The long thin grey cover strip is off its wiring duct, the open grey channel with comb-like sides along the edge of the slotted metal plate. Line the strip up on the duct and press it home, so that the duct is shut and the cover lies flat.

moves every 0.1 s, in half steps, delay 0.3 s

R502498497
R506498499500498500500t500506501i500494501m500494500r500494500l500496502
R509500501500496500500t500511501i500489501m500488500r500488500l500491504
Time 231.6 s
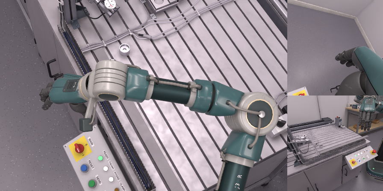C563 R468767374500600500405500530096t515488623i521606624m504606625r487607622l472604602e571735359

R520500507500492500500t500511501i500488501m500488500r500488500
R533500512500488500500t500512500i500488500m500488500r500488500
R544500517502482501500t500511500i500489500m500488500r500489500l501495503
R554502521500476500500t500513501i500494501m500497500r500494500l501494503
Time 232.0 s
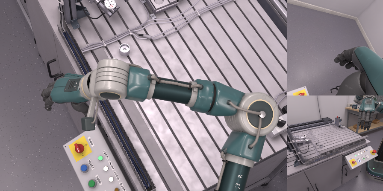C563 R470767375500600500404500527083t515498624i521595626m504596625r488596622l472597606e573738360

R560502523500472500500t500502500i500499500m500499500r500499500l501492503e528550503
R566502525501470498500t500502500i500499500m500499500r500498500
R572502527501470498500t501518498i500490499m500493499
R573502528501470498500t500501500i500500499m500498500
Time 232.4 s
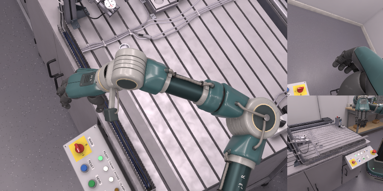C563 R480768380499600499401500512062t515510625i521586626m504588625r488587622l473590609e578751362

R572502530500470500500t500508500i500496500m500496500
R570502530500470500500t499490500i500504500m500501500
R565502529500470500500
R562502527501472498500m500501500
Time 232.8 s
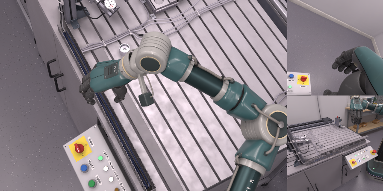C563 R494768385500600500400500491053t515516625i521583625m504584625r488585622l473587610e587749358

R555502522501476498500
R546502518501480498500
R534500514501484498500
R523500509500490500500
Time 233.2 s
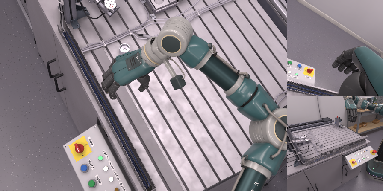C563 R507769391499600500404500472059t515510624i521584625m504584625r488585622l473587610e590750356

R512500504498494499500
hold
hold
hold
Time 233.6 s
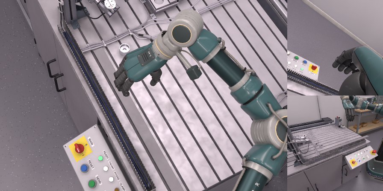C563 R513769394500600500407500464060t514510624i521584625m504584625r488585622l473587610e591751356

hold
hold
R501498496
hold
R501498496
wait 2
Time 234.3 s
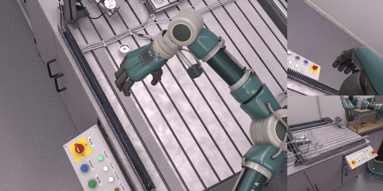C563 R513769394500600500407500463060t514510624i521584625m504584625r488585622l473587610e590751356

R501506498
R502516497
R503528495502498501500
R505540496
R508552496500496500500
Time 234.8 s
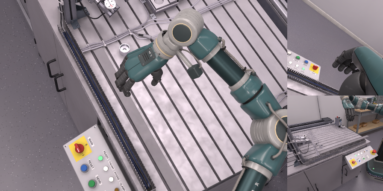C563 R513770394500600500407500463060t514510624i521584625m504584625r488585622l473587610e591751355

R508560496
R507566497500496500500
R508570499500494500500
R510572497
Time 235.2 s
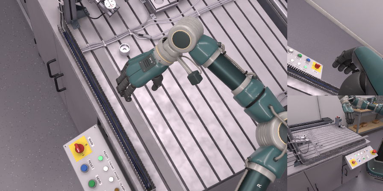C563 R514779393500600500408500461060t514510624i521584625m504584625r488585622l473587610e594751353

R510574497500496500500
R508570496502496501500
R508564496502496501500
R508556496501496498500
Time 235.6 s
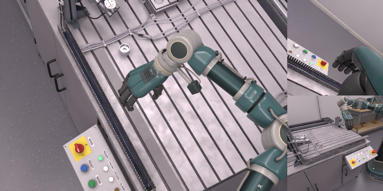C563 R516794393500600500409500459060t515510624i521584625m504584625r488585622l473587610e597752352

R507548497501496498500
R504534498
R502522497
hold
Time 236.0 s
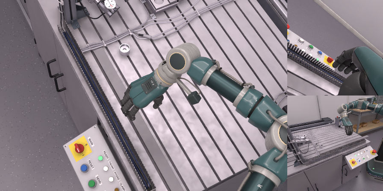C563 R517807393500600500410500456060t515510624i521584625m504584625r488585622l473587610e597753352

hold
hold
hold
hold
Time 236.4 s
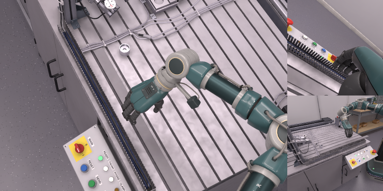C563 R518811393500600501411501455060t515510624i521584625m504584625r488585622l473587610e597753352

Rt500497501i500504501m500501501r500499500
Rt500491501i501511501m501507501r500484495l500493500
Rt501484500i502517500m501514501r501462478l504469494
Rt501482498i502516498m502519499r502460458l507453473
Ri502511498m502515499r503473456l505462455
Rm501509499r502491470l502484458
Rl500499478
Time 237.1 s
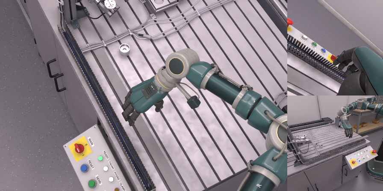C563 R518811393500600501411501455084t515497625i522599626m505594626r488557609l475566608e597753352

Rl500501492
Rr500500495
Rl500500498
hold
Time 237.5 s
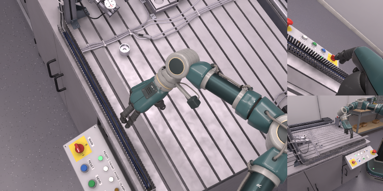C563 R518811393500600501411501455096t515488623i524606624m506606625r490540570l478539562e597753352

hold
hold
hold
hold
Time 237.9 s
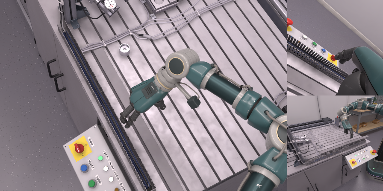C563 R518811393500600501411501455096t515488623i524606624m506606625r490540566l478539560e597753352

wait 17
R501502498t500509501i500492501m500496500
R500504500t500514501i500486501m500490500
R498506499t500515501i500485501m500488500
R500506497t499513500i500488500m500488500
R500510497500498500500t499513500i500488500m500488500
R501512498t500507500i500490500m500488500
R500514497t500506500i500495500m500489500
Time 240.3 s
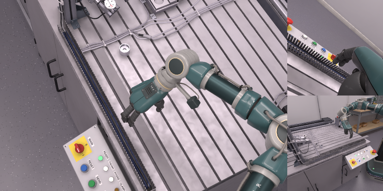C563 R518812393500600501410501455073t515504624i524590625m506594625r490540566l478539560e597753352

R500516497i500497500m500495500
R500518497t500501500i500499500m501500500
R501520498t501510499i500493499m500496499r500501499l500501498
R501520498t500501500i500499500m500498500r500501500l500500499
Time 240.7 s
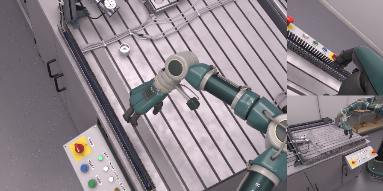C563 R518815393500600500411500455053t515513624i524581625m506581625r490540566l478539560e597754352

R500522497t500509499i500496500m500494499r500500499
R498520499t500496500i500503500m500500501r500500501
R498520499i500502500m500501500
R500522500500498500500
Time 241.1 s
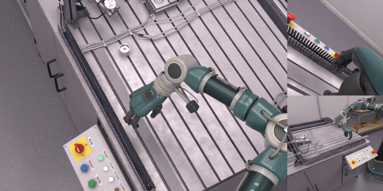C563 R518820393500600500411500455045t515518624i524577625m506579625r490541566l478539559e596755353

R501522498m500501500
R500522497
R500520497
R500518497
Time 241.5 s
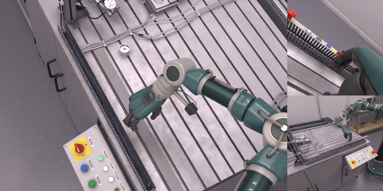C563 R518824393500600500411500454049t515515624i524579625m506579625r490540566l478539559e595755354

R498516499
R498514499
R500514497
R501512498
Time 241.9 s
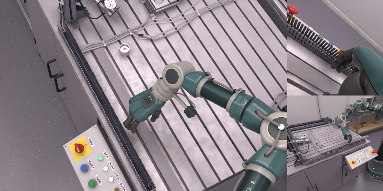C563 R518828393500600500411500454050t515515624i524579625m506579625r490540566l478539559e595756354

R501508498
R501506498
hold
hold
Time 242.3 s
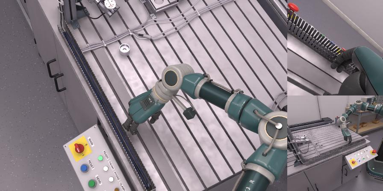C563 R518831393500600500411500454050t515515624i524579625m506579625r490540566l478539559e594757355

hold
R500502497
R500506497
R500510497
R500512500
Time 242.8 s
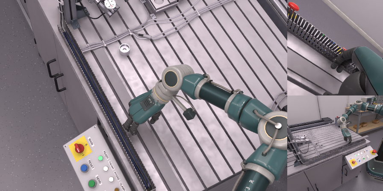C563 R518832393500600500411500454050t515515624i524579625m506579625r490540566l478539559e594757355

R500514500
R500514497
R500512497
R498508496
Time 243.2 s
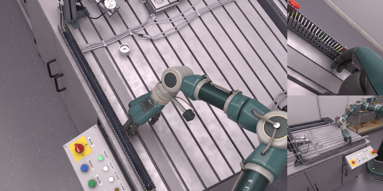C563 R518834393500600500411500454050t515515624i524579625m506579625r490540566l478539559e593757355

hold
R498502496500498500500m500502500
hold
Rt500503500i500497500m500498500
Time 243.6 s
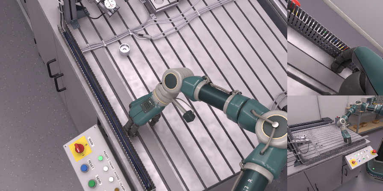C563 R518836393500600500411500454049t515515624i524579625m506578625r490540566l478539559e593758355

Rt499509500i500492500m500492500
Rt499512500i500488500m500489500
Rt500505500i500496500m500499500
R500502497t501516497i499492499m500493498r500500498l501500499
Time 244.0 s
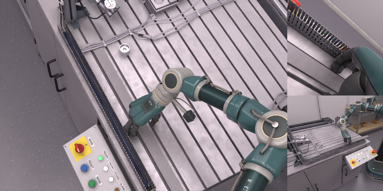C563 R518836393499600500411499454045t515516624i524576625m506575625r490540566l478539559e593758356

Rt503532489i498485496m499486494r500500497l501501498
Rt505543481i497478493m499479491l501501497
Rt505540482r500500497
Rt505541482i498478492m499479492r500500497l500500498
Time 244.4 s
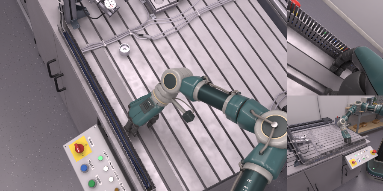C563 R518836393500600500411500454029t515525624i523569625m506569624r490540565l479539558e593758356

Rt505534484i499483494m500482493l500500498
Rt504528488i499487496m500485495r500500497l500500498
Rt501508498i500496500m500496500l500501498
Rt498477509i501509504m501513507r500500502l500500502
